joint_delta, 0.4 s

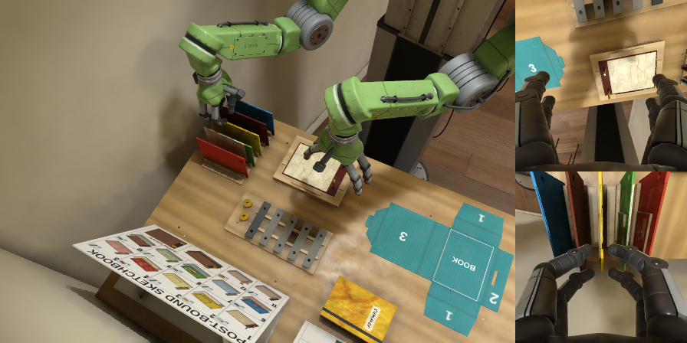R joints 16 -15 47 86 105 165 77, 430 -296 147, 0 0 -100, 98 22 0, 18, tips 18 -17 147, 18 17 146, -18 17 146, -18 -17 146. L joints -26 -31 70 77 109 160 -135, 386 50 175, 0 0 -100, 0 -100 0, 126, tips 18 74 147, 18 -74 147, -18 -74 147, -18 74 147. Torso joints 813. Base. Camera 779 252 1014, -28 -36 -89, -66 75 -9

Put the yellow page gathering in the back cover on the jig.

R498521443517565430567489t500504499i500496499m500496499r500504499 L500501497501501499501500 B500500500
